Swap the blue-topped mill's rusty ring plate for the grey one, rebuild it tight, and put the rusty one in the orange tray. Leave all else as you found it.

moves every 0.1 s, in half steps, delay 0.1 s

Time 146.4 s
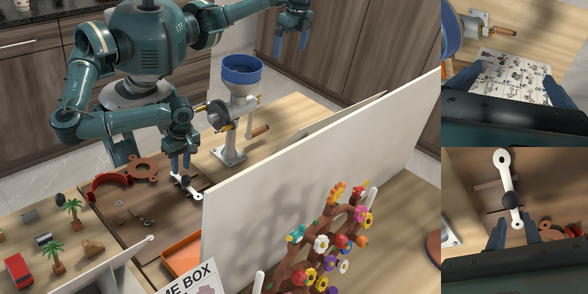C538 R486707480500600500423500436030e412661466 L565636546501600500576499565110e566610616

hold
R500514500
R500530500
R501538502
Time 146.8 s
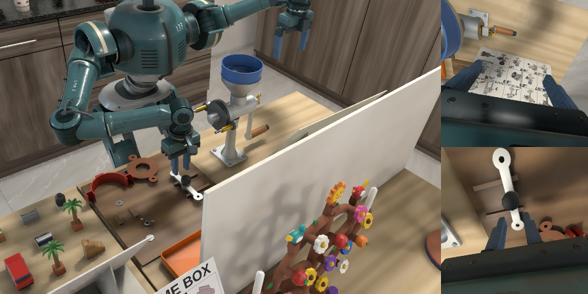C538 R486709480500600500423500436030e412662466 L565636546501600500576499565110e566610616

R501538502
R500536500
R500530500
R500518500
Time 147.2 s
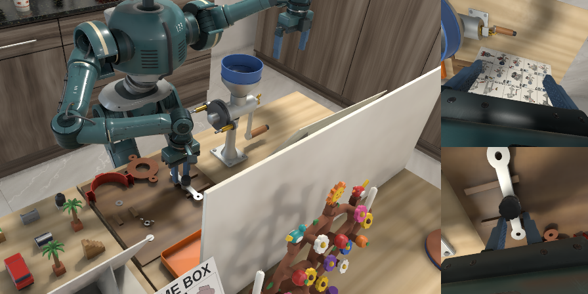C538 R486717480500600500423500436030e411665467 L565636546501600500576499565110e566610616

hold
hold
hold
hold
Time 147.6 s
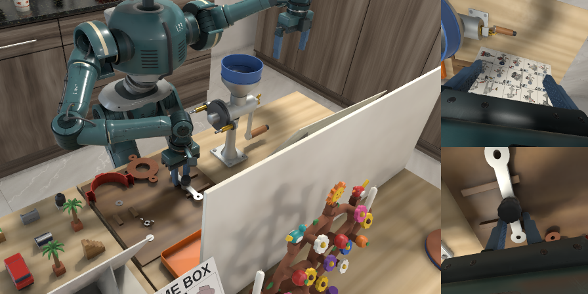C538 R486719480500600500423500436030e411666467 L565636546501600500576499565110e566610616

hold
hold
R500500500500500500470
hold
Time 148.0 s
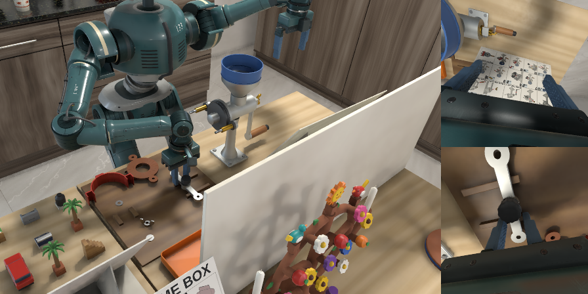C538 R486719480500600500423500436030e411666467 L565636546501600500576499565110e566610616

hold
hold
R500496500
R500478500
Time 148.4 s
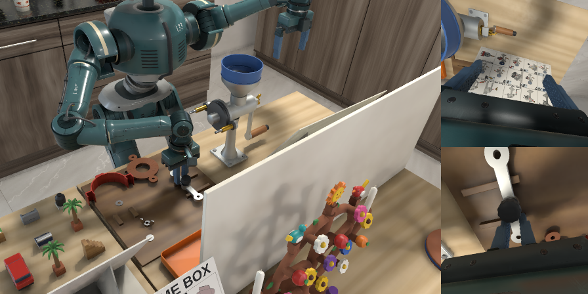C538 R486719480500600500423500436018e411666467 L565636546501600500576499565110e566610616

R500452500502500499500
R501420504506500494500
R502396508512500486500
R504410520525500467500
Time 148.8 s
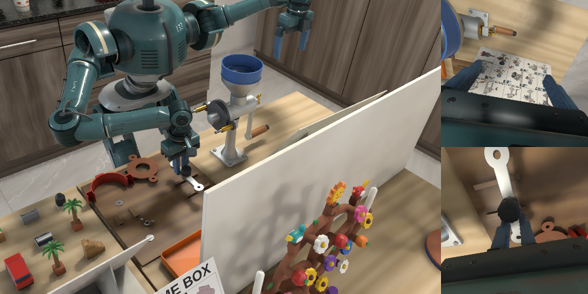C538 R486706481503600504423505436018e411663466 L565636546501600500576499565110e566610616

R506436532543500449500
R505456536551500442500e394518516
R506460538552500440500
R506460540552500438500
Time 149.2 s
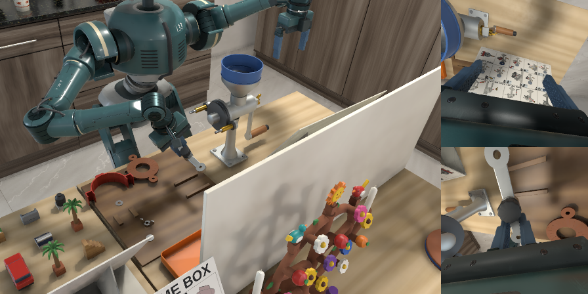C538 R487693487539586534434552445018e395662467 L565636546501600500576499565110e566610616

R503456537552500438500
R502454533554500437500
R502452533554500439500
R509454535549502443500
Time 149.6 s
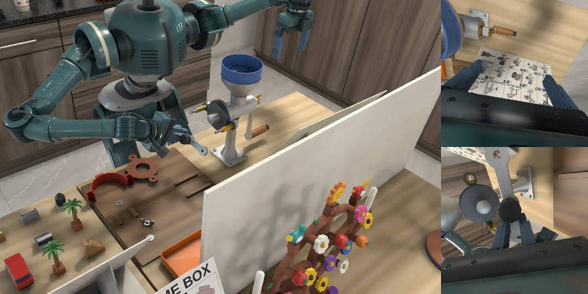C538 R488683495569540560469592475018e377669475 L565636546501600500576499565110e566610616

R516458539543502449500
R524472537527500466500
R529488531512500486500
R521496519
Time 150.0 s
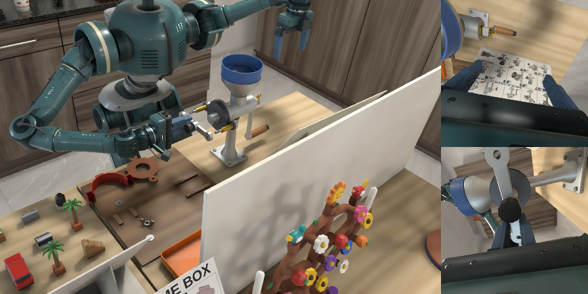C538 R492676503577501564499600500018e375681482 L565636546501600500576499565110e566610616

R507500508
R501500502
hold
hold
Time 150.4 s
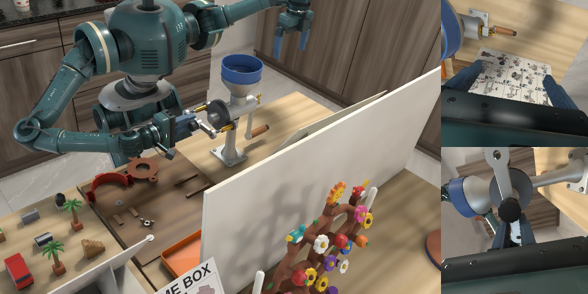C538 R494676504577500564499600501018e377683482 L565636546501600500576499565110e566610616

hold
hold
R503498501
R506498505
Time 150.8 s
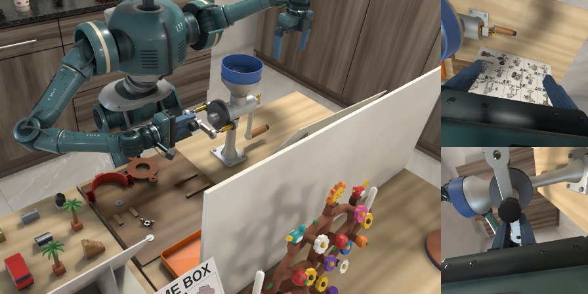C538 R494676504576500564499600501018e377683482 L565636546501600500576499565110e566610616

R508498506
R508498506499500498500
R506498506
R507500508
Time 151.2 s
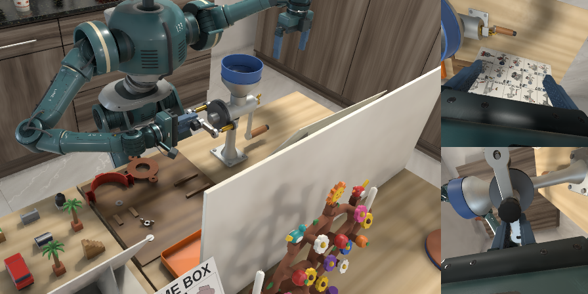C538 R495676506577500564500600501018e379683482 L565636546501600500576499565110e566610616

R509500508
R508500506
R508498506
R508498506
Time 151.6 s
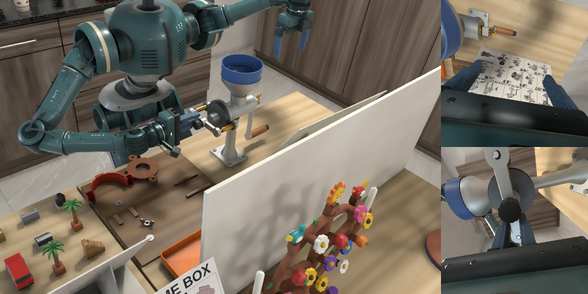C538 R497676507576500564500600501018e380684481 L565636546501600500576499565110e566610616

R506498506
R506500506
R506500506
R508500506
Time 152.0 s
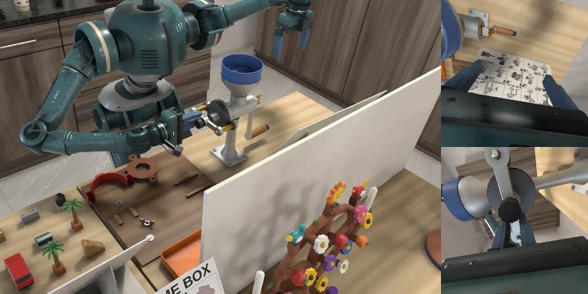C538 R499676508576500564500600501018e382685481 L565636546501600500576499565110e566610616

R509498508
R508498506
R506498505500500500500
R501498502
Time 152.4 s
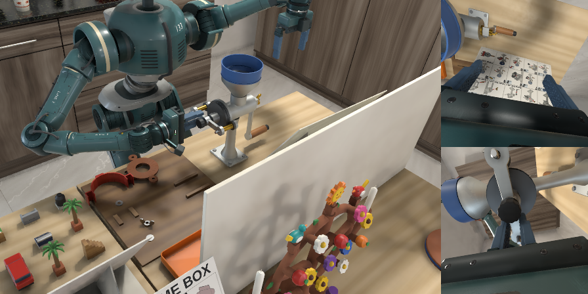C538 R500676509577500564500600500018e383685481 L565636545501600501576499565110e566610616

hold
hold
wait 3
R501500502500500500514
R501500502500500500512
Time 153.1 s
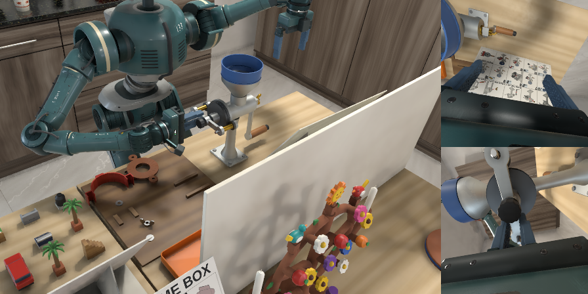C538 R500676509577500564500600500018e383685481 L565636546501600500576499565110e566610616

hold
hold
hold
R486500490
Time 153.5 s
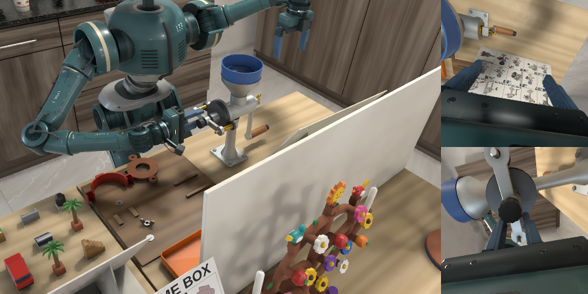C538 R500676509577500564500600500030e383685481 L565636546501600500576499565110e566610616

R469500474
R452504452494498500500
R439512431484494503500
R443522417461488504500
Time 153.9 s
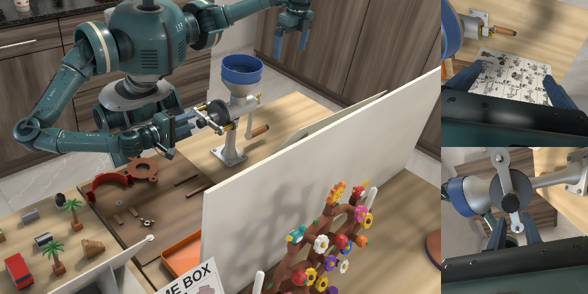C538 R492676502576502565499600497030e377682482 L565636546501600500576499565110e566610616

R459534410439482505500
R470542405427476506500
R476544403423476509500
R477542400423472509500
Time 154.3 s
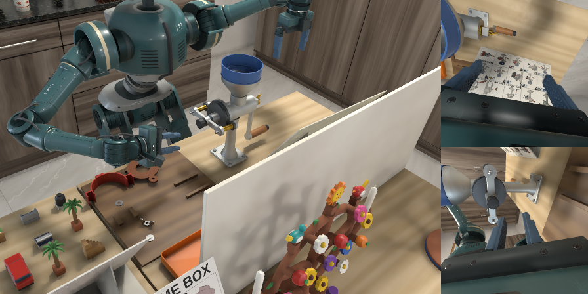C538 R483684482566536566500588453030e377674477 L565636546501600500576499565110e566610616

R475542399425468509500
R475542399428462512500
R477540398431458515500
R479538400437452520500
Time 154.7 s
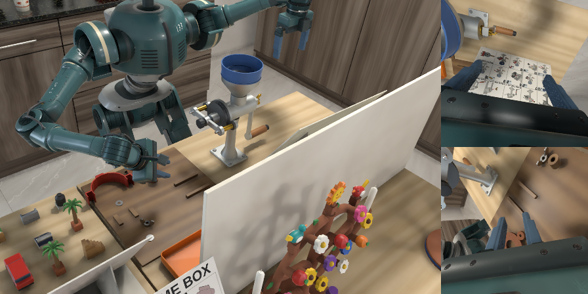C538 R477693460547573550513550414030e387669471 L565636546501600500576499565110e566610616

R478536402440448523500
R480534403443446524500
R480534403444444528500
R483546413450450526500
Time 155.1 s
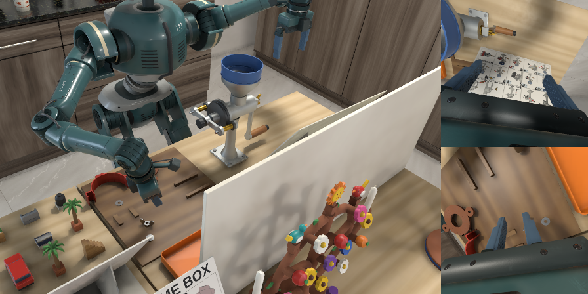C538 R472700438517595524542515411030e400663467 L565636546501600500576499565110e566610616

R487562424457456522500
R493564450473472513500
R498554480487488506500
R501534496
